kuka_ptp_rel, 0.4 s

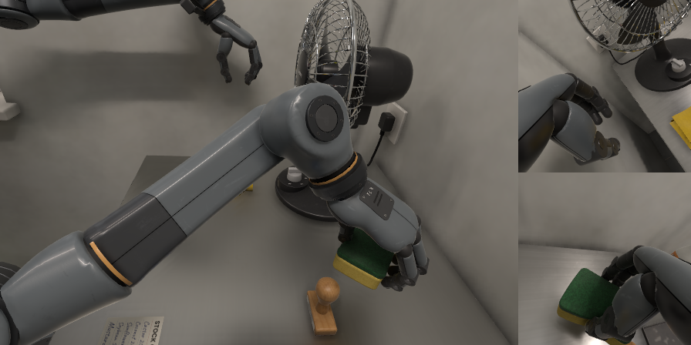R joints 8 39 16 94 5 -87 71, 521 -615 96, 22 3 -98, 18 -98 1, 50, tips 17 13 124, 26 79 125, 6 79 124, -15 75 122. L joints 84 3 -47 43 59 -64 5, 711 -159 201, 1 0 -100, -70 71 0, 30, tips 17 -24 123, 26 -70 125, 6 -70 124, -15 -70 121. Torso joints 728. Camera 192 -670 403, 65 53 -55, 66 -75 6

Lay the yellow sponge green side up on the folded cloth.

R: PTP_REL {A1 -4.46, A2 -5.09, A3 -5.14, A4 15.59, A5 -2.57, A6 -6.10, A7 0.50}
R: GRIP(34.8)
L: PTP_REL {A1 0.14, A2 -0.14, A3 0.00, A4 -0.35, A5 0.09, A6 0.08, A7 -0.14}
L: GRIP(30.4)
